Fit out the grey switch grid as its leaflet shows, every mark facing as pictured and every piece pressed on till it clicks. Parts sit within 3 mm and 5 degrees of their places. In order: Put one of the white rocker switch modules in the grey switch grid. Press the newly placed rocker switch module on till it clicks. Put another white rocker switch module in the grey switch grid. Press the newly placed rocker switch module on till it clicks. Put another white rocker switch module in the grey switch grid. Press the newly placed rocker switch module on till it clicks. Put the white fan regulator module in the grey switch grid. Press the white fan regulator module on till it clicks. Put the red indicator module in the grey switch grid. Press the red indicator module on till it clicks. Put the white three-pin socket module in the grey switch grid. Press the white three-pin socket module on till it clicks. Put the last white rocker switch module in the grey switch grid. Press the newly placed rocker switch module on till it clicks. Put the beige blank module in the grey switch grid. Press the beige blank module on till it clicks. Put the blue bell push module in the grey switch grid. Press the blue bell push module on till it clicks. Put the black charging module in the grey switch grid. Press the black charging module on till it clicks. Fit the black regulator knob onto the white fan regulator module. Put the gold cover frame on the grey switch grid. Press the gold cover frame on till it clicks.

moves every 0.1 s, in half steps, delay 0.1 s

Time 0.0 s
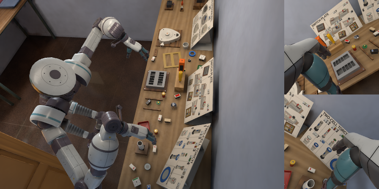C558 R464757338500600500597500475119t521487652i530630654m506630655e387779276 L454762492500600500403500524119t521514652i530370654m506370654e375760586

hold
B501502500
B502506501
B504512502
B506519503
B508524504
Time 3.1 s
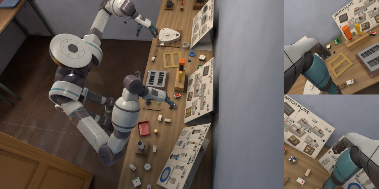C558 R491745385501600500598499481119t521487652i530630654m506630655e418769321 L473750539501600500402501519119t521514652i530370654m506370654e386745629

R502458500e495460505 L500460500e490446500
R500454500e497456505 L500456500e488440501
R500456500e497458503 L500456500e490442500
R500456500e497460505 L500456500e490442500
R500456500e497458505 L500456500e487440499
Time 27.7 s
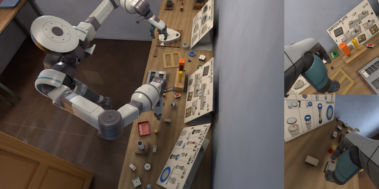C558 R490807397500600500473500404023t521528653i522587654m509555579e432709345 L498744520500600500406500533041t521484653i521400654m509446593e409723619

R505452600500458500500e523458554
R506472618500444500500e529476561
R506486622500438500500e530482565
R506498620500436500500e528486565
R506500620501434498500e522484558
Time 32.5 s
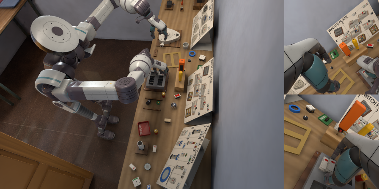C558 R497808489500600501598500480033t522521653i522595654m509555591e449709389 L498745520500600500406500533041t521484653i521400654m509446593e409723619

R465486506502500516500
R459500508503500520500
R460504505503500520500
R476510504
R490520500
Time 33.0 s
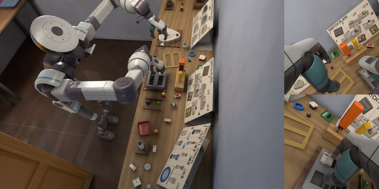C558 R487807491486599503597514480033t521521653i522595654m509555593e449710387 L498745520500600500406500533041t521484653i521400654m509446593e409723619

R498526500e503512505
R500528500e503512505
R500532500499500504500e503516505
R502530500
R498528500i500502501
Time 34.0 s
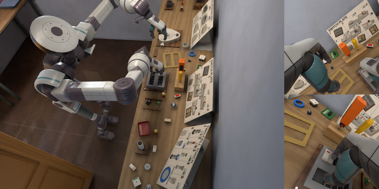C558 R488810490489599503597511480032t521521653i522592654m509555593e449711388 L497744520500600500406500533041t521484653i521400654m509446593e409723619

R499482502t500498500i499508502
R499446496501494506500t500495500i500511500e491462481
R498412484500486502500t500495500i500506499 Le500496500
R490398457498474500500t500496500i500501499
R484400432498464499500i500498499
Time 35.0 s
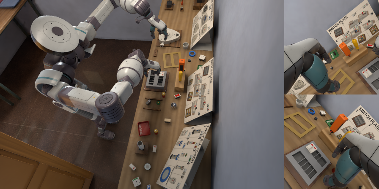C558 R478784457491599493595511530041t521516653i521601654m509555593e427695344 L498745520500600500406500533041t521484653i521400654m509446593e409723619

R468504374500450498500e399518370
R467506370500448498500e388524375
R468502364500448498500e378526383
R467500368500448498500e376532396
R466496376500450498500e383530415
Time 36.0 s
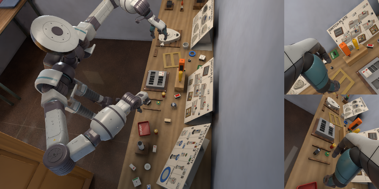C558 R462782395506599491539506592041t521516653i521601654m509555593e369715296 L497745520500600500406500533041t521484653i521400654m509446593e409723619

R467502370501446498500
R466510366500446500500e438526482
R467504360500446500500e443516487
R464498358500446500500e457512492
R461502361500448502500e466512494
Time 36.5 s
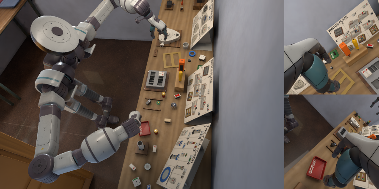C558 R453782360513599498491504599041t521516653i521601654m509555593e350722291 L498744520500600500406500533041t521484653i521400654m509446593e409723619

R460508366500450502500e474508496
R460512368500452502500e483506498
R465518369500452502500e494506499
R470542375499454504500e506508501
R478568390499458504500e519510502
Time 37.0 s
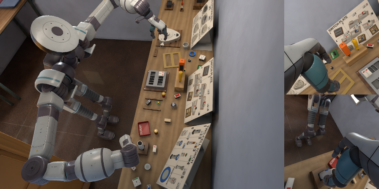C558 R442786323514599508444501583041t521516653i521601654m509555593e345724290 L497744520500600500406500533041t521484653i521400654m509446593e409723619

R487590421499464502500
R495596452499470502500
R499588478497478503500
R502570493496488501500
R502540500496496501500
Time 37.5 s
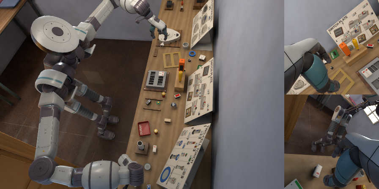C558 R440807311511599512427499568041t521516653i521601654m509555593e351729291 L498744520500600500406500533041t521484653i521400654m509446593e409723619

hold
hold
hold
hold
R501530494t500502500i500497500
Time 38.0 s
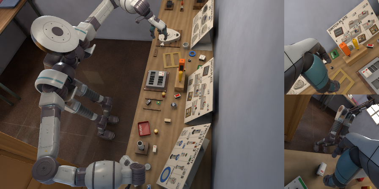C558 R440810311510599511426500567041t521516653i521601654m509555593e352729291 L497744520500600500406500533041t521484653i521400654m509446593e409723619

R498558490e515506503
R496564493t500509500i501491500m500500498
R497548497500498500500t500502500i500498500m499500500
R496528501t500505500i500495500
R500508502t500498500i500502500m500500501
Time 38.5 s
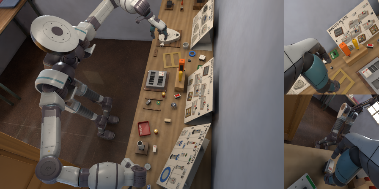C558 R440822310509599511426499567033t521521653i522595654m508555592e355731292 L498745520500600500406500533041t521484653i521400654m509446593e409723619

hold
R500500500t500500501i500499500
Rt500505500i500494500
Rt500509500i501491500
Rt500511500i501490501
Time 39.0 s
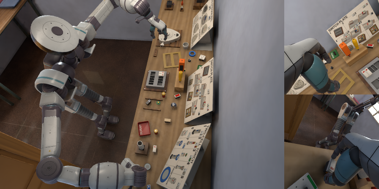C558 R440822310510599511426500567030t521523653i522592654m509555593e355731292 L498744520500600500406500533041t521484653i521400654m509446593e409723619

Rt500503499i500498500
Rt501510498i501491498m500500497
Rt502519495i503482495m500499496
Rt502522495i503479495
R500498500t502524494i503478494m500500496
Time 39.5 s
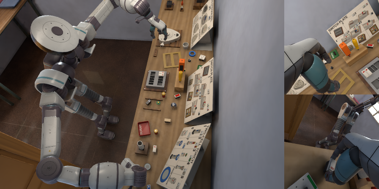C558 R440822310510599511426500567022t522528653i523588654m509554590e355731292 L497744520500600500406500533041t521484653i521400654m509446593e409723619

R498484500m500500496
R496468501m500500496
R498450500t502523495m500500496
R500442500
R500460500m500500496
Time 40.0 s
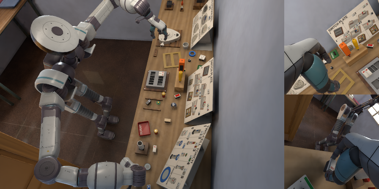C558 R440813310510599511426500567022t522528653i522588654m509554583e352729291 L497744520500600500406500533041t521484653i521400654m509446593e409723619

R500486500
Rm500501497
hold
R500494500
R500464500
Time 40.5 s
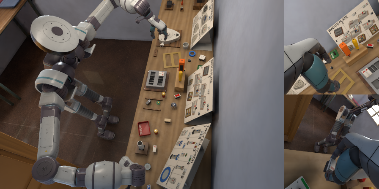C558 R440811310510599511426500567022t522529653i522588654m509555580e352729291 L498745520500600500406500533041t521484653i521400654m509446593e409723619

R501428504e491480498
R506396523500498500500e494472499
R509386547500494500500e504472501
R521404577500492500500e524474505
R531434604500490502500e541480509
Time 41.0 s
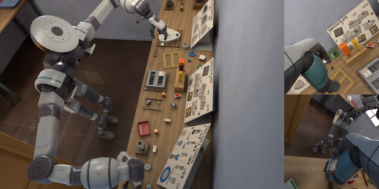C558 R441788316510599511424501565022t522529653i522588654m509555579e352723291 L497744520500600500406500533041t521484653i521400654m509446593e409723619

R539462620500490502500e559484513
R542484626502490501500e572484518
R543498628502490501500e579490522
R543498630502490500500e585490527
R539500630502488500500e586490531
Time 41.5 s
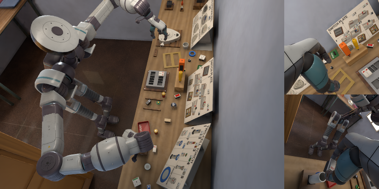C558 R452781348508599511418500558022t522529653i522588654m509555579e371719296 L498745520500600500406500533041t521484653i521400654m509446593e409723619

R537500631502488500500e591490538
R542502632502490500500e593492544
R546502631502490500500e599494552 Le500498500
R548504631502488500500e603492562
R546508631502488500500e603498568
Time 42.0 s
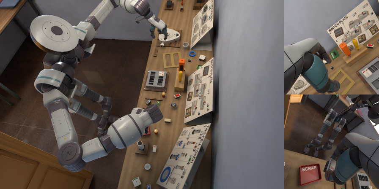C558 R463781382507599512413500549022t522529653i522588654m509555579e396716309 L497745520500600500406500533041t521484653i521400654m509446593e409723619

R546496633502488500500e598492573
R540498632502488500500e592498577
R538498633501488498500e590500583
R538500633501488498500e588498592
R540508632502490500500e583502597
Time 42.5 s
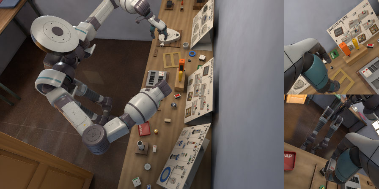C558 R474781417505599513408500538022t522529653i522588654m509555579e422715331 L497745520500600500406500533041t521484653i521400654m509446593e409724619

R545508635502490500500e581506608
R545506635502490500500e577508615
R547500635501490498500e570506621
R544498633501490498500e560504623
R541506630500490498500e553508629
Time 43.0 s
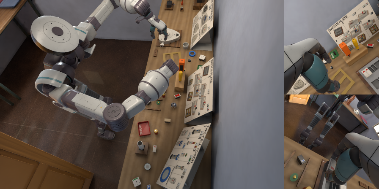C558 R486781453503599514404499529022t522529653i522588654m509555579e442716363 L498745520500600500406500533041t521484653i521400654m509446593e409723619

R537530623500490498500e545520627
R535554613501492498500e537532621
R526576584501492498500e524546593
R519588553501494498500e513550563
R512584524501496498500e506548535
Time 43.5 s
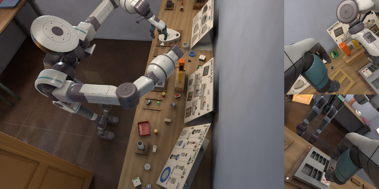C558 R494793481502599514402499521022t522529653i522588654m509555579e451725391 L498745520500600500406500533041t521484653i521400654m509446593e409723619

R505570505e501538512
R500546498
R500520498
R500508498500500498500
hold
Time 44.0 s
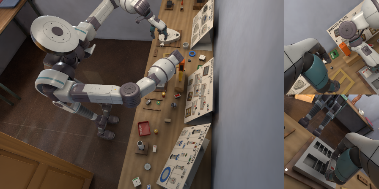C558 R495806483502599514402500520022t522529653i522588654m509555579e451731393 L497744520500600500406500533041t521484653i521400654m509446593e409723619

R500500500
hold
R500500500
R501508498
R503514497
R501518498
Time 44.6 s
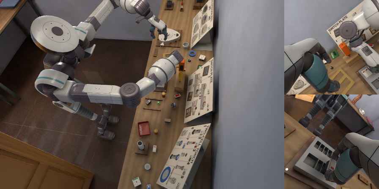C558 R496807483503599514402500520022t522529653i522588654m509555579e451732393 L497744520500600500406500533041t521484653i521400654m509446593e409723619

R500516498
R500514498
R500512500
R498512500
R498512500
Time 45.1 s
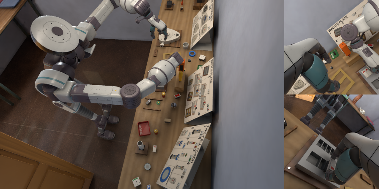C558 R496811482503599514402500520022t521528653i522587654m509555579e451735393 L497744520500600500406500533041t521484653i521400654m509446593e409723619

R500512498
R500512498
Re500498500
hold
hold
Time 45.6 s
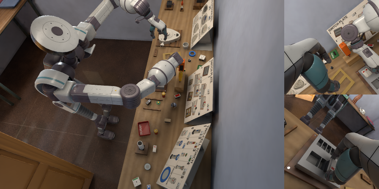C558 R496811482503599514402500520022t521528653i522587654m509555579e451734393 L497744520500600500406500533041t521484653i521400654m509446593e409723619

R501498498
R502486500
R500476502
R500470502
R500480500
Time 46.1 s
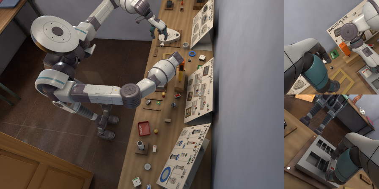C558 R496807482503599514402500520022t521528653i522587654m509555579e451732393 L498745520500600500406500533041t521484653i521400654m509446593e409723619

hold
hold
hold
R500500502
hold
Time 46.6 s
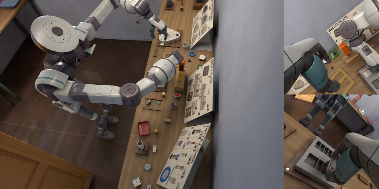C558 R496806482503599514402500520022t521528653i522587654m509555579e451732393 L498745520500600500406500533041t521484653i521400654m509446593e409723619

R497504503500502500500
R494510501500504500500e499498494
R496512501
R500510500
R500514500t504524494m500501499
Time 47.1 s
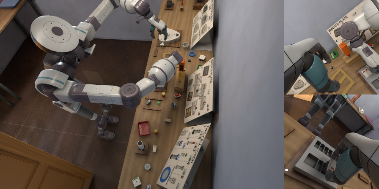C558 R495808483503599514402500521022t521528653i522587654m509555579e451732392 L497744520500600500406500533041t521484653i521400654m509446593e409723619

R500514500
R500514500
R500514500
R500514498
R501514498
